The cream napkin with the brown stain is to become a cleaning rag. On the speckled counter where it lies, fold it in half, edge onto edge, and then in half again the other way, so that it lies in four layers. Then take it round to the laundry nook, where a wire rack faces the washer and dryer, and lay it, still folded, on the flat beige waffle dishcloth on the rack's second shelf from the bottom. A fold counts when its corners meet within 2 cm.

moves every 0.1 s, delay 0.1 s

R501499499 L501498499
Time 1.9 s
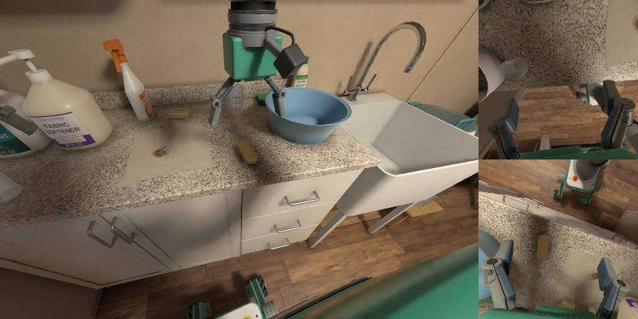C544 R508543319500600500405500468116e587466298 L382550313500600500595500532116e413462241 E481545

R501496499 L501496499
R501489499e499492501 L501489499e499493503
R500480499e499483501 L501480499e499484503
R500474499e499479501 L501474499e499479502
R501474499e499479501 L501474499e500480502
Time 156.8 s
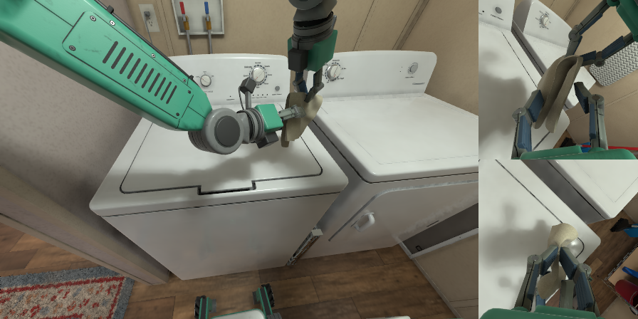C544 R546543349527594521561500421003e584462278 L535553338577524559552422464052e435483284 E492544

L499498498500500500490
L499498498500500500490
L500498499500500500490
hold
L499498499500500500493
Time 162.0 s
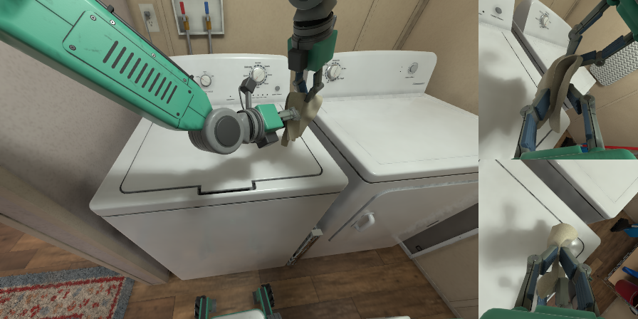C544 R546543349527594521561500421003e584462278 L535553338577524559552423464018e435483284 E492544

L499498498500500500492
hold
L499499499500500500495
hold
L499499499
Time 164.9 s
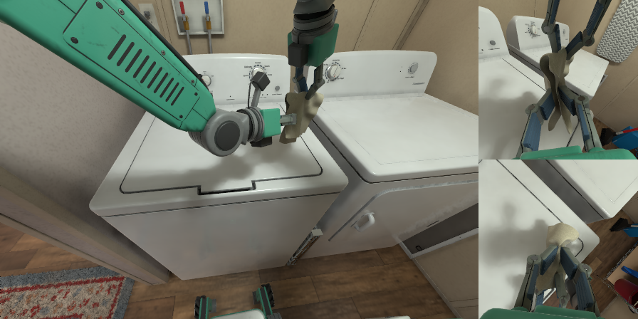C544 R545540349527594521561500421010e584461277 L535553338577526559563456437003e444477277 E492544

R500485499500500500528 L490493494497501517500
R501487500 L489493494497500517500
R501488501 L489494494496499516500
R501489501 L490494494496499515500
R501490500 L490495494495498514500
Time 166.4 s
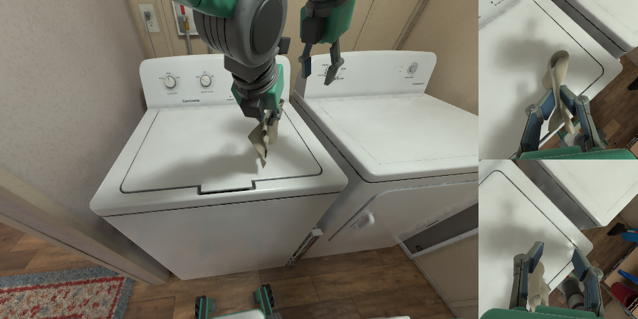C544 R551532353527593523564500423048e587461276 L519549331527584548592492462003e459460247 E492544

R508503504501496498500 L489498496491485506500e508504504
R507503504502496499500 L489498495491485505500e506505506
R507504504502496499500 L490498495492485504500e504505507
R508503503502495498500 L489498495493485504500e502505509
R507503503502495498500 L489498495493485503500e500504510
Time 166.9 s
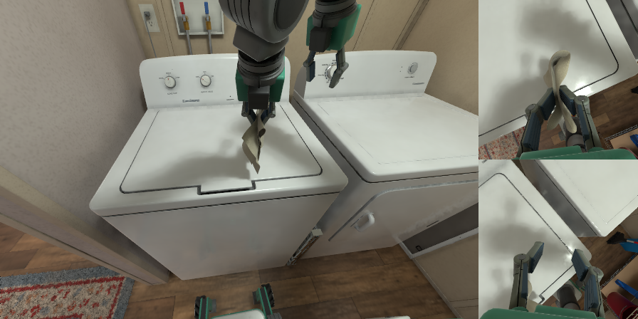C544 R556535356528592527570500428048e590462276 L514549329506592538599497489003e462461248 E492544

R506503502502495498500 L489499494494485501500e497504510
R504503502501496498500 L489499494495485500500e495503509
R503502501501496499500 L488498495497486499500e493501508
R502502500502496499500 L488498495498487498500e491500507
R502502500502496499500 L488499494499487498500e489499506
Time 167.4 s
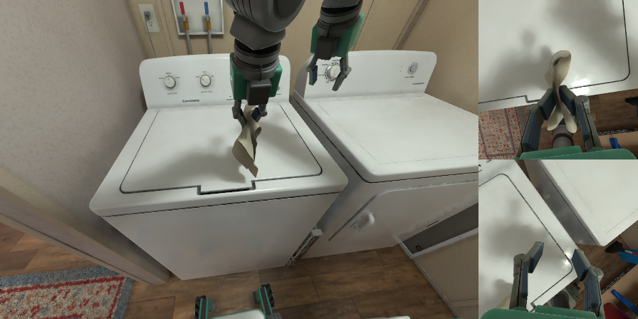C544 R559538357528591532576500435048e593462276 L508549327496596529599498517003e460462251 E492544

R501501499501497499500 L488499494500487497500e488498504
R500501499501497499500 L488500494501488496500e487498503
R500501499502497499500 L488500493501488496500e487498502
R501501499502496499500 L487500493501487496500e488498502
R501501498502496499500 L487500493501487496500e488498502
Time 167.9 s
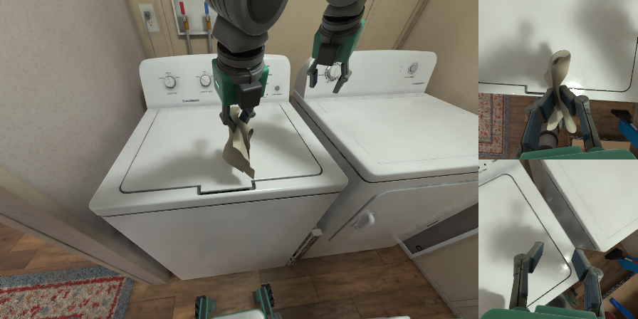C544 R560539358527589536580500440048e594462276 L502549324496596529591492540003e453460252 E492544

R500501498501497499500 L488502493501487496500e489498502
R500501499501497499500e504503503 L487502493501487496500e489498502
R500501499501497499500e505503503 L487502493501486496500e489498501
R501501498502497499500 L487502492502486496500e489499500
R500500498502496499500 L487503492502486496500e490498499
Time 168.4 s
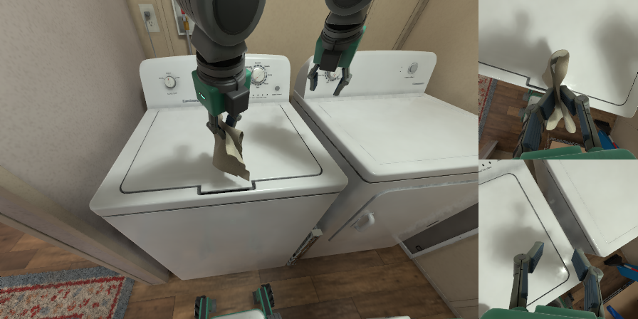C544 R560541358527588540583500445048e597462275 L495551321496595530577485561003e446459251 E492544

R500501498501496499500 L486503492502486496500e491498499
R500501498501497499500 L486504492502485496500e495497495
R500501498502497499500 L486505492503485495500e496497494
R500500497502497499500 L486504492503485495500e495497495
R500500497502497499500 L485504491503485496500e495497495
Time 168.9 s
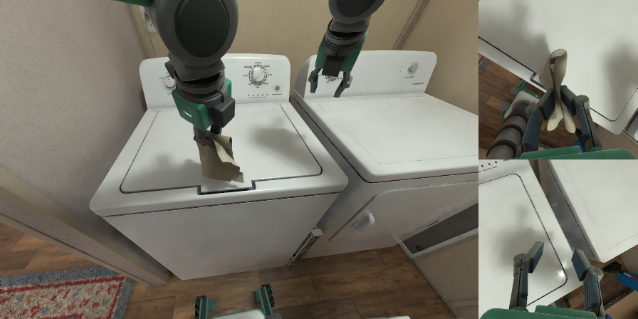C544 R561542357525586544587500450048e598462274 L488554318495594533556475579003e442457248 E492544

R500501498502497499500 L485505491504485496500e497498494
R501501498501496499500 L486506492504484496500e503497490
R501500497501496499500 L485505491504484495500e511496485
R500500496502497499500 L485505491505484496500e515495483
R500500496502497499500 L485505491506483496500e515497484
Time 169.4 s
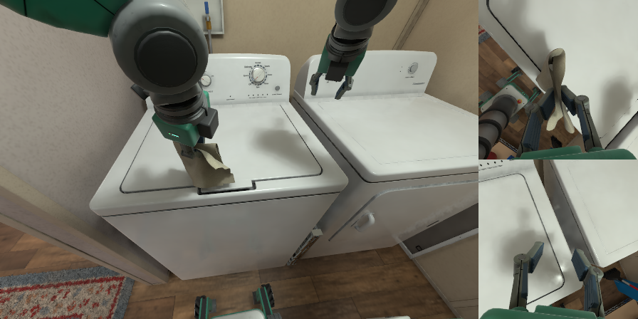C544 R562543357524584548590500456048e600462273 L481557314493592538529466589003e442454242 E492544

R500500496501497500500 L486506491505484496500e508499490
R499499498501498500500 L491503494503491497500e501500498
L496500498501497499500e499500502
L498499499e500500503
Le500501503
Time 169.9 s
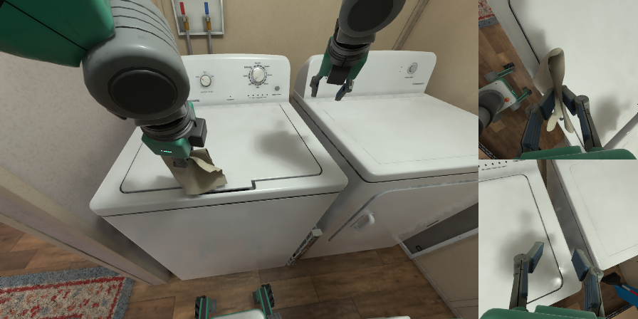C544 R562544356523583551591500459048e600461272 L476559311489590542511459591003e446453237 E492544

hold
hold
hold
hold
hold
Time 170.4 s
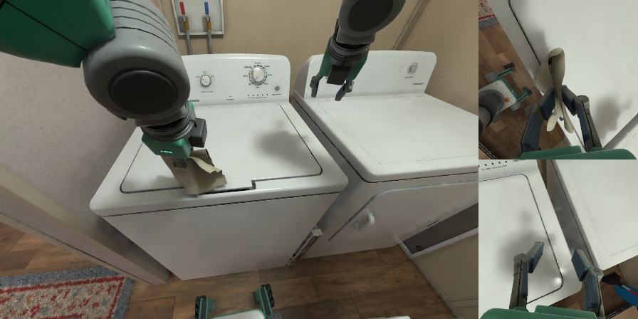C544 R562544356523583551591500459048e600461272 L476560311489590541511460591003e446453237 E492544

hold
hold
hold
hold
hold
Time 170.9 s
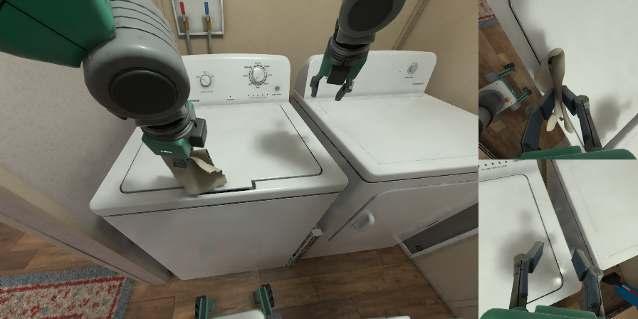C544 R562544356523583551591500459048e600461272 L476560311489590541511460591003e446453237 E492544

hold
hold
hold
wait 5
L500503508
L501507517
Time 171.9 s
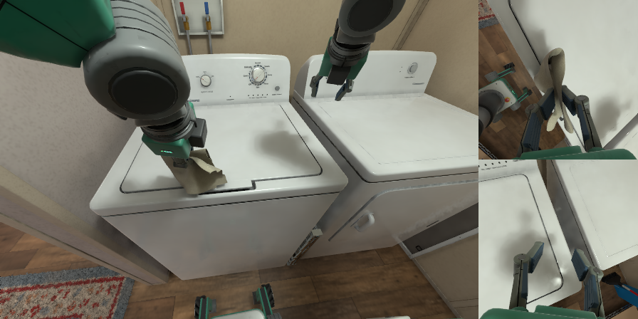C544 R562544356523583551591500459048e600461272 L476560312489590542511460591003e446453237 E492544

L502509522
L502509523
L502511525e506512528
L502513527499500500500
L502514528497499500500
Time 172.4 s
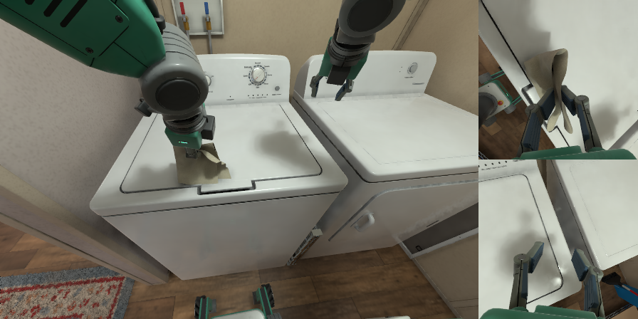C544 R562544356523583551591500459048e600462272 L478566325489591541511460591003e449458249 E492544

L502515529496500500500
L502514528493500501500
L502513526490500501500
L502513525487500501500
L502513523484500502500e487539544
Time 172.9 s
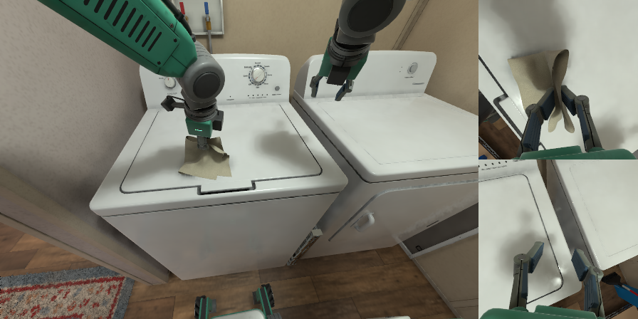C544 R562544356523583551591500459048e600461271 L480574341488596527511474596003e446469269 E492544

L502512521483500502500
L501511518483500502500
L501510515483500502500
L501509513484500502500
L501508512487500502500
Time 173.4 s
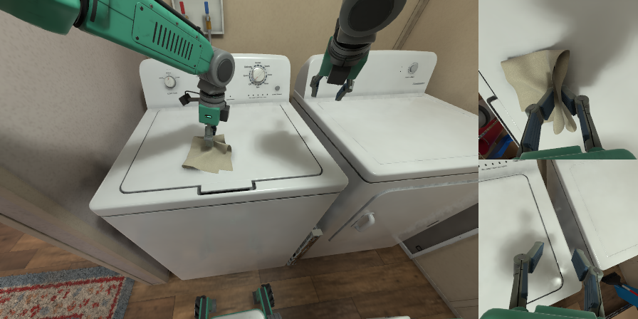C544 R562544356523583551591500459048e600461271 L481581351484599495511507599003e444491289 E492544

L500506510489500501500
L500505508491500501500
R499498498 L500503506493500501500
L500501502496500501500
hold
